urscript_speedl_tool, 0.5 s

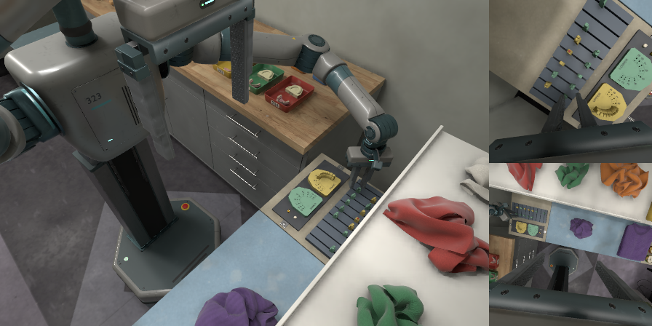R -52 264 292, 0 100 0, -65 0 -76, 128. L 391 845 595, 3 100 -3, -100 3 2, 28. Base. Camera 914, 0 77 63, 100 0 0

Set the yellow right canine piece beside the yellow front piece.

speedl(in_tool([0.000, 0.000, 0.000, 0.00, 0.00, 0.00]), a=5) # right
rq_move(0) # right
speedl(in_tool([0.043, -0.086, 0.016, 0.07, 0.03, 1.05]), a=5) # left
rq_move(199) # left
set_base([0.000, 0.000, 0.000])
